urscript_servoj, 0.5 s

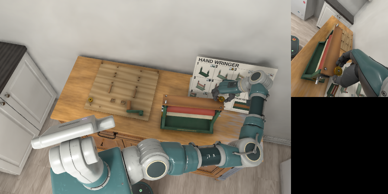R joints -38 69 50 68 109 -92 -89, 300 -608 259, 1 1 -100, 60 80 1, 33, tips 15 23 124, 24 70 126, 6 71 125, -10 40 66, -21 39 59. Torso joints 882. Base. Camera -107 -113 1256, 47 -13 -88, -30 -95 -2
servoj([-0.6647, 1.2042, 0.8733, 1.1878, 1.8973, -1.6089, -1.5468])
rq_move(168)
set_thumb([0.015, 0.023, 0.124])
set_index([0.024, 0.070, 0.126])
set_middle([0.006, 0.071, 0.125])
set_ring([-0.010, 0.040, 0.066])
set_little([-0.021, 0.039, 0.059])
set_torso([0.882])
set_base([0.000, 0.000, 0.0000])

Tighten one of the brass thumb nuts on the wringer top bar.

servoj([-0.6510, 1.5695, 0.3364, 0.9332, 2.2794, -1.7279, -2.2530])
rq_move(172)
set_thumb([0.015, 0.024, 0.124])
set_middle([0.006, 0.070, 0.125])
set_base([0.000, 0.000, 0.0005])
